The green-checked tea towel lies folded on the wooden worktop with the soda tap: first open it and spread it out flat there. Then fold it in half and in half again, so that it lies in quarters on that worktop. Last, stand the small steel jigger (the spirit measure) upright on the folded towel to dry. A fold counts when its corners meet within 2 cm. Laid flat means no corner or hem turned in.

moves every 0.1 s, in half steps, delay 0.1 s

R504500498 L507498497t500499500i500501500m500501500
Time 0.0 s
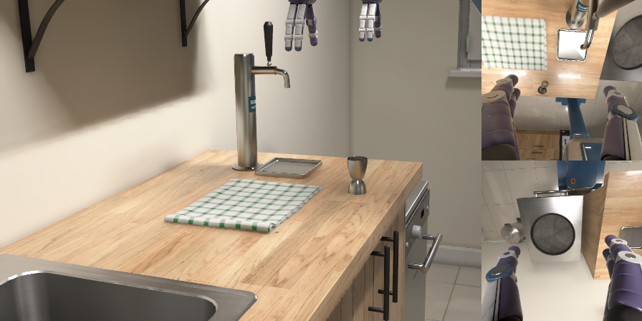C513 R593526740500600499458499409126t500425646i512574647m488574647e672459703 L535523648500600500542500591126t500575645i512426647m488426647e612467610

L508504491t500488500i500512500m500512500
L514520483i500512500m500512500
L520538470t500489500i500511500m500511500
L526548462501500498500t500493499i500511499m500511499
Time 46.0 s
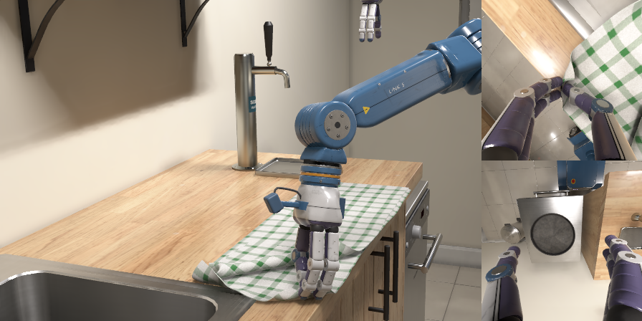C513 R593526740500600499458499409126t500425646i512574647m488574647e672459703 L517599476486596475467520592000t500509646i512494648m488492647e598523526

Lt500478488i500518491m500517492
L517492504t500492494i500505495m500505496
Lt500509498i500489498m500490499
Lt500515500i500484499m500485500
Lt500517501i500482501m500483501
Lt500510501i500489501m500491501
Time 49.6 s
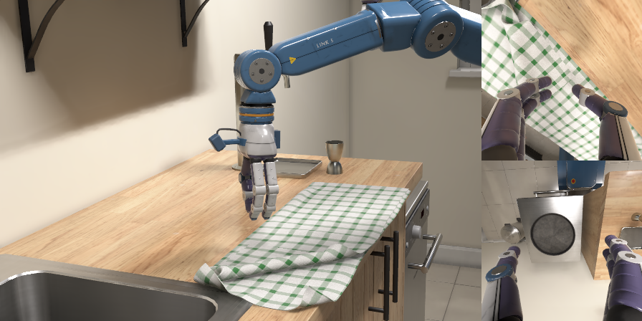C513 R593526740500600499458499409126t500425646i512574647m488574647e672459703 L499585529496600494469505595031t500524645i512477646m488477647e584509548

hold
hold
hold
hold
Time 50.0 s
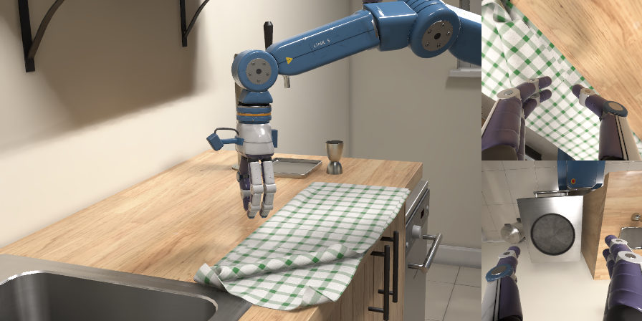C513 R593526740500600499458499409126t500425646i512574647m488574647e672459703 L499585531496600494469504595031t500524645i512477646m488477647e583509550

hold
L515494496
L515494496
hold
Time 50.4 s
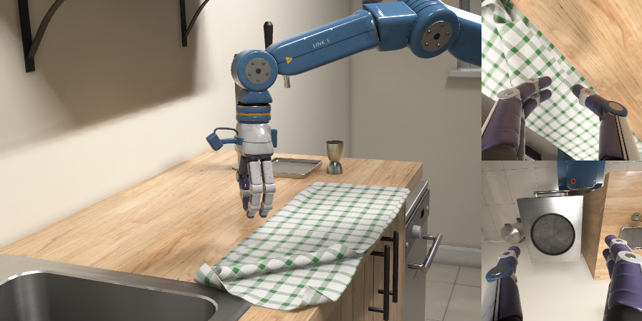C513 R593526740500600499458499409126t500425646i512574647m488574647e672459703 L499585531495600494469504595031t500524645i512477646m488477647e583509550

hold
L533498515501504498500
L554502539502512497500
L573502556503516495500
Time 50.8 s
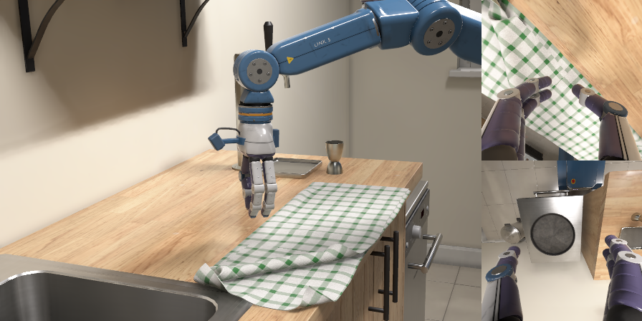C513 R593526740500600499458499409126t500425646i512574647m488574647e672459703 L501585534496600495471503596031t500524645i512477646m488477647e584508549

L582502568506520494500
L586504570506522494500
L587510568504522493500
L586516565502520494500
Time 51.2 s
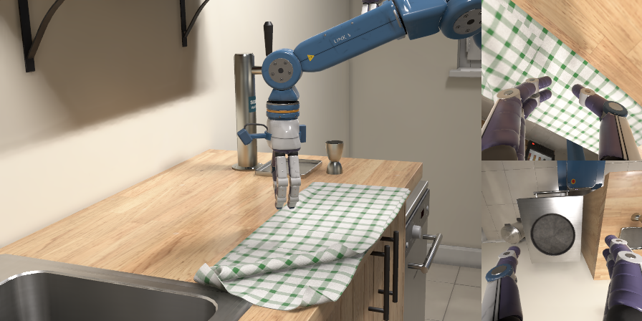C513 R593526740500600499458499409126t500425646i512574647m488574647e672459703 L515586549497600499487501599031t500524645i512477646m488477647e595501538

L585520560502518494500
L583522556499516494500
L582524553498516496500
L574526545499514497500
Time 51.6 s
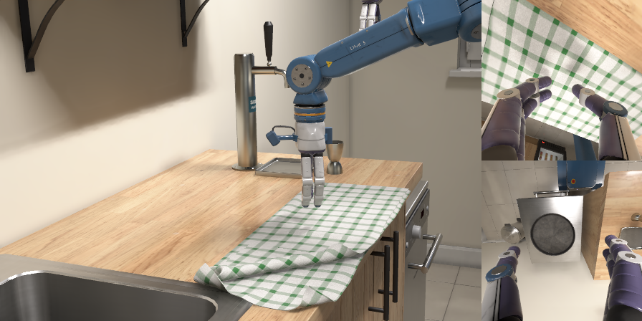C513 R593526740500600499458499409126t500425646i512574647m488574647e671459703 L529591564499600498501502600031t500524645i512477646m488477647e602502531

L560526533501512496500
L543526515
L528526502501502498500
L519522493
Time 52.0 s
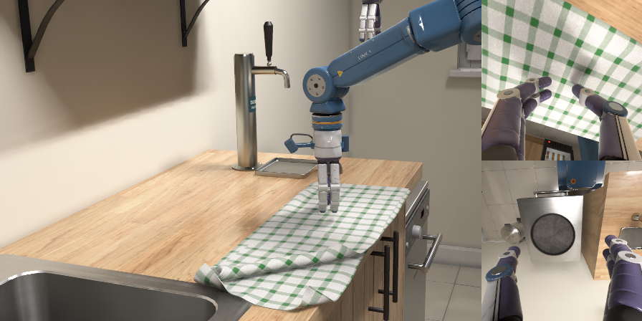C513 R593526740500600499458499409126t500425646i512574647m488574647e672459703 L538598572500600497508503600031t500524645i512477646m488477647e603504530

L515516488
hold
hold
hold
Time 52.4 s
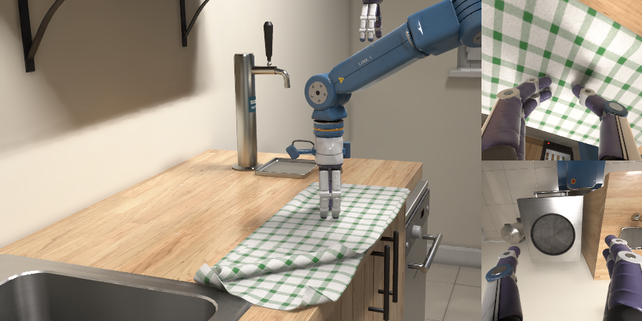C513 R594526740500600499458499409126t500425646i512574647m488574647e672459703 L538600572500600498508502600031t500524645i512477646m488477647e602505530

L518502498t500500501
L522502510
L525502520m500501500
L527502528
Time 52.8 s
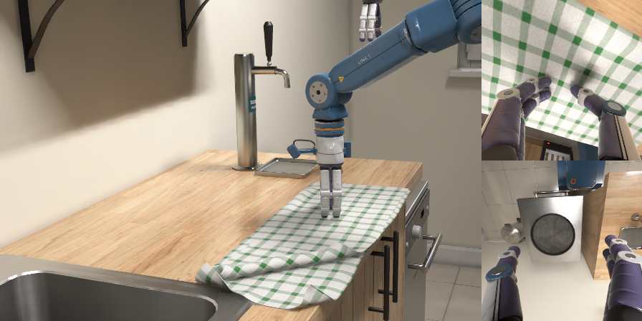C513 R593526740500600499458499409126t500425646i512574647m488574647e672459703 L539600574500600498508502600028t500521645i512476646m488476647e601503531

L526502525t500504502
L524500521i500501501
L519490508t500505502
L513476495t500506502i500501500m500502500
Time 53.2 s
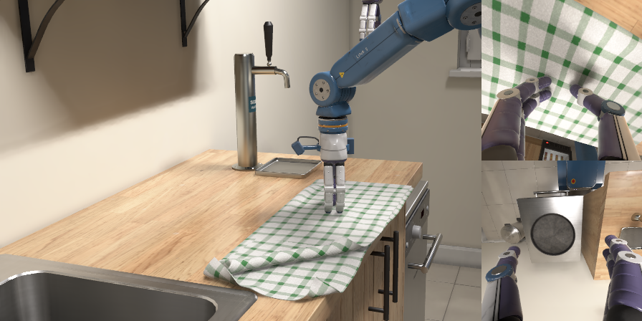C513 R593526740500600499458499409126t500425646i512574647m488574647e672459703 L542600581500600498508502600028t500522645i512477647m488477647e599497537

L502460475504496498500t500504501m500501500
L489450456506490499500t500500499m500499500
L469454431503484499500t500498499m500499500
L454462414498480499500
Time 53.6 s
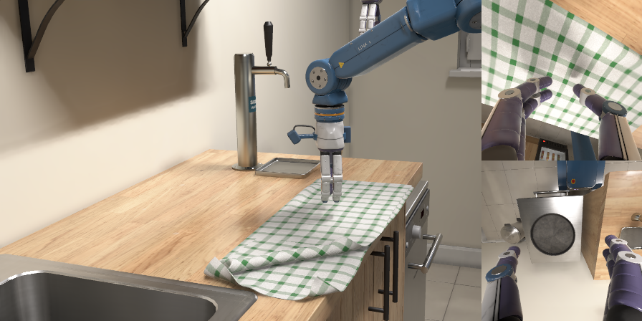C513 R593526740500600499458499409126t500425646i512574647m488574647e672459703 L538592577500600500504500600031t500526646i512478647m488477647e602499533

L444472407498478499500
L440480406498476499500
L439486408498478499500
L439488408497480501500
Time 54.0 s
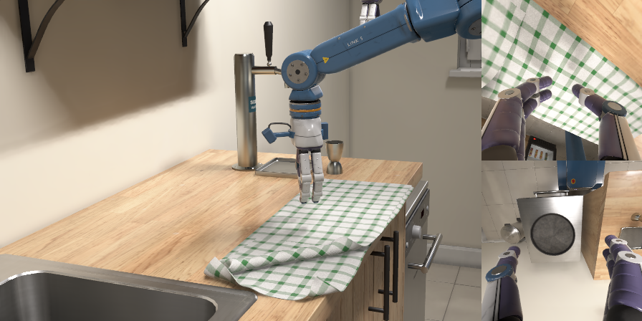C513 R593526740500600499458499409126t500425646i512574647m488574647e672459703 L524588559501600500487500599030t500524646i512478647m488477647e601501532

L439490411496480502500
L440492414494478501500
L448492427496482499500
L462492445497486501500
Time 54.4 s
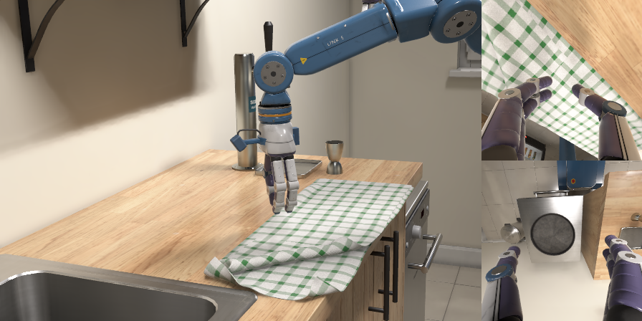C513 R593526740500600499458499409126t500425646i512574647m488574647e672459703 L509587541502600499473501596030t500524646i512478647m488477647e591502542

L484494470498492503500
L503496488
hold
hold
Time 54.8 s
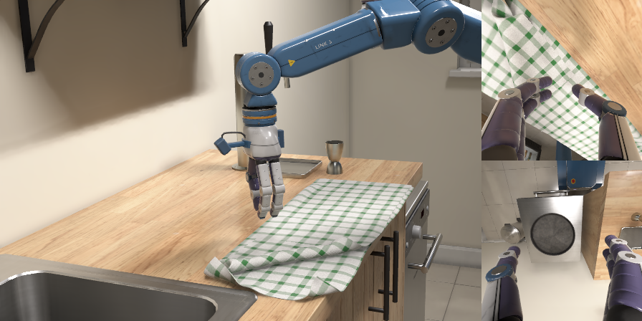C513 R593526740500600499458499409126t500425646i512574647m488574647e672459703 L504586535501600499469502595030t500524646i512478647m488477647e585507548

hold
hold
hold
hold
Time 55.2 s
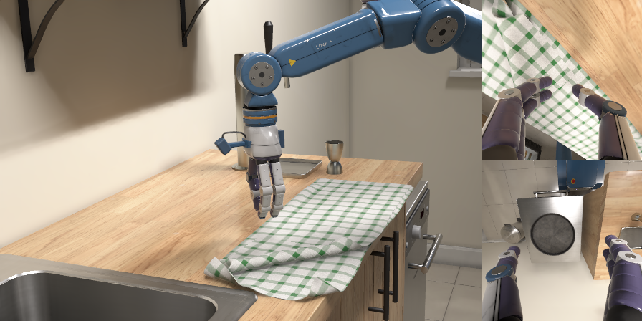C513 R593526740500600499458499409126t500425646i512574647m488574647e672459703 L504586536501600498469502595030t500524646i512478647m488477647e585507548

L515496496
hold
hold
L515514488t500502500i500497500m500498500
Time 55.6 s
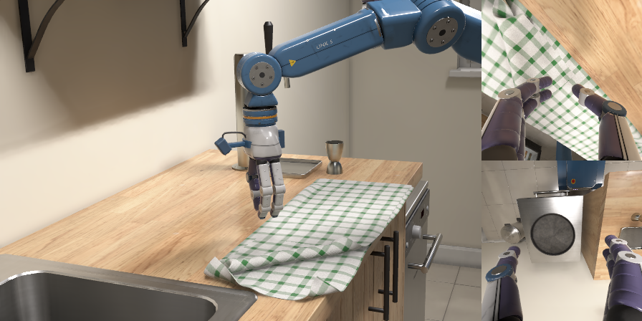C513 R593526740500600499458499409126t500425646i512574647m488574647e672459703 L504586535501600498469502595030t500524646i512478647m488477647e585507548

L515530481
L517540478i500498500
L516540480
L516534487
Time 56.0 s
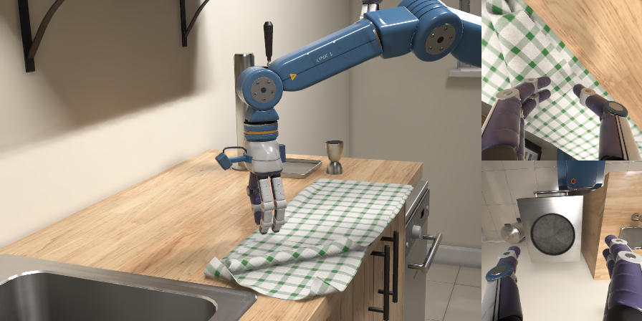C513 R593526740500600499458499409126t500425646i512574647m488574647e672459703 L504594532501600499469502595034t500526646i512475647m488475647e584511548

L513526495
L514518497
L514512500
hold
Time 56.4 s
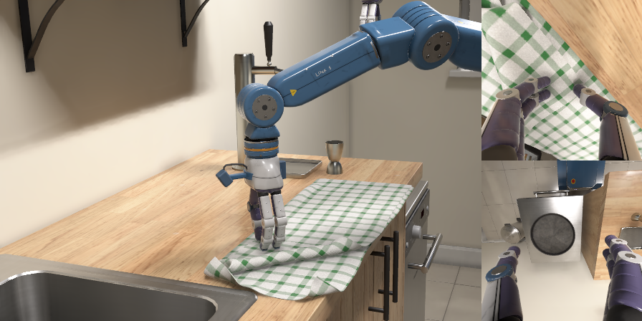C513 R593526740500600499458499409126t500425646i512574647m488574647e672459703 L504600531501600499469502595034t500526646i512475647m488475647e582514548

hold
Lt500501500
L515500496
Lt500495500i500505500m500505500
Lt500496500
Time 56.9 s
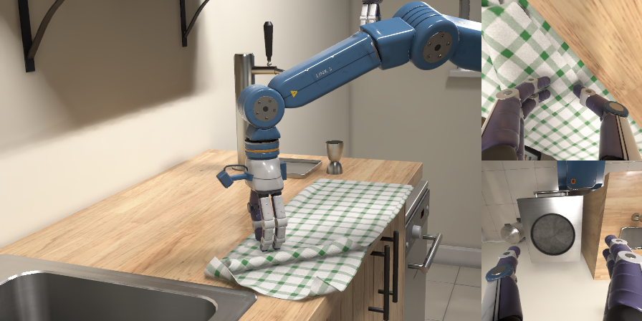C513 R593526740500600499458499409126t500425646i512574647m488574647e672459703 L504600532500600499469501595034t500526645i512475647m488475647e582515548

Lt500496500i500505500m500505500
Lt500495500i500505500m500505500
Li500505500m500505500
Lt500495500i500505500m500506500
Lt500495500i500505500m500506500
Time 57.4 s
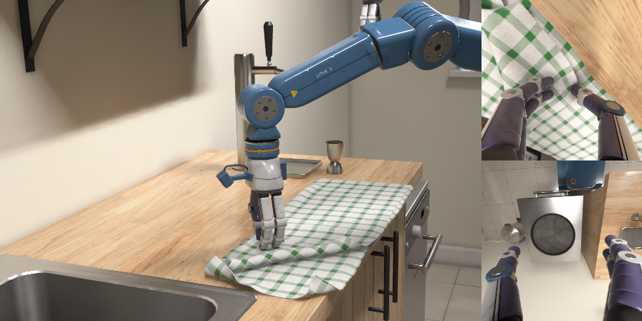C513 R593526740500600499458499409126t500425646i512574647m488574647e672459703 L504600532500600499469501595023t500521645i512481647m488481647e582515548

Lt500495500i500506500m500506500
L515500496498498499500t500495500i500506500m500506500
Lt500495500i500506500m500506500
Lt500495500i500506500m500506500
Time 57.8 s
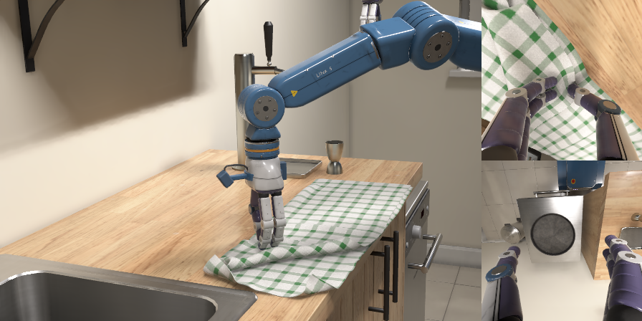C513 R593526740500600499458499409126t500425646i512574647m488574647e672459703 L504600532501600499469502595013t500517646i512486647m488486647e582515548

Lt500495500i500507499m500507499
Lt500494500i500507499m500507499
Lt500494499i500507499m500507499
Lt500499500i500506500m500506500
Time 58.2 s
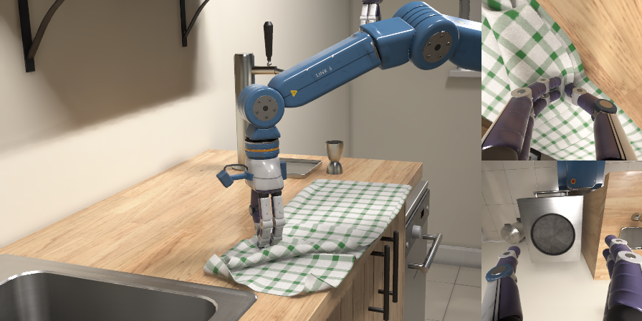C513 R593526740500600499458499409126t500425646i512574647m488574647e672459703 L504600532501600498469502595003t500512646i512492647m488492647e582515549

Li500505500m500506500
Lt500495498i500503498m500504498
Lt500485494i500509495m500510495
Lt500477488i500515491m500515491
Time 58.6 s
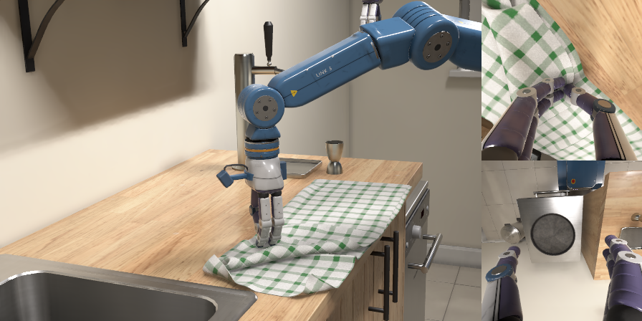C513 R594526740500600499458499409126t500425646i512574647m488574647e672459703 L504600532501600498469502595000t500511646i512498647m488497647e582515549

Lt500478488i500515492m500515491
hold
Lt500483490
L514496497m500513493
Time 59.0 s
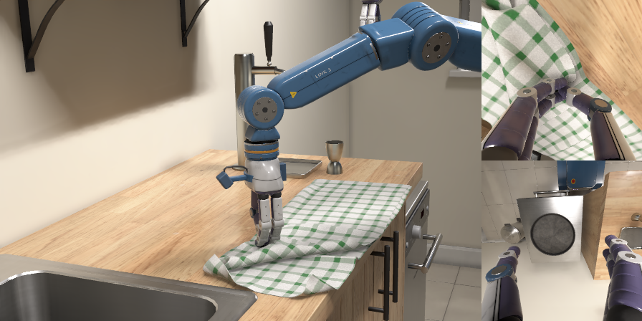C513 R593526740500600499458499409126t500425646i512574647m488574647e672459703 L504600531501600498469502595000t500503643i512500645m488501645e582515549

hold
L511488498
L508478496502498501500
L503470495501496503500
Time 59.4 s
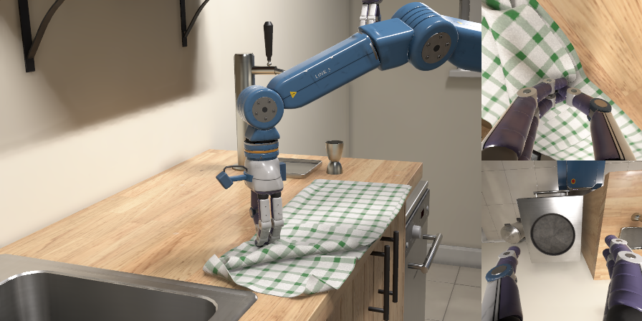C513 R593526740500600499458499409126t500425646i512574647m488574647e672459703 L504600531501600498469502595000t500503643i512501644m488502644e582515549

L499466497502494504500
L491468506500490507500t500484490
L487470513498486511500
L484476516497484512500
